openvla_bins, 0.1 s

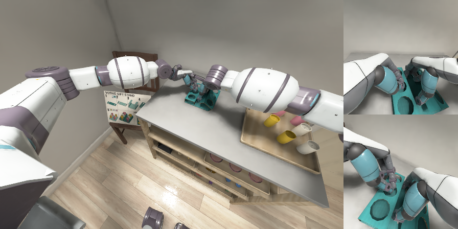R 194 -129 745, -15 54 83, 47 -70 54, 54, tips 22 7 153, 21 108 155, 8 54 93. L 150 -165 738, 59 71 39, -48 69 -54, 0, tips 22 -52 152, 26 -66 154, 9 -56 80. Base. Head 22 52. Camera 1375, 0 -61 -79

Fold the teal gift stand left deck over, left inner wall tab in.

128 128 128 128 128 128 114 128 128 128 128 128 128 128 128 128 128 128 128 128 128 128 35 128 132 128 127 124 128 128 129 132 128 128 128 128 128
